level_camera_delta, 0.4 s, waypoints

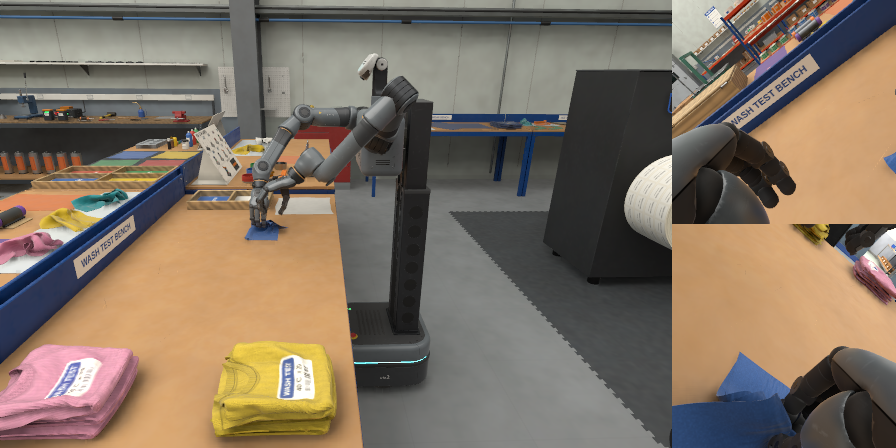R -286 567 1537, 0 100 1, -5 1 -100, 0, tips 18 44 121, 25 59 125, 6 61 125, -13 54 121. L -217 451 1357, -17 98 -3, 97 18 14, 41, tips 16 -18 123, 26 -76 125, 6 -76 124, -15 -76 121. Base. Camera 606, 0 35 94, 100 -1 0

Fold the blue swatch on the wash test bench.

R499477501499501500500t503524488i498481492m500489496r500500500 L500500500500500500501t500500500i500500500m500500500r500500500 B500500500
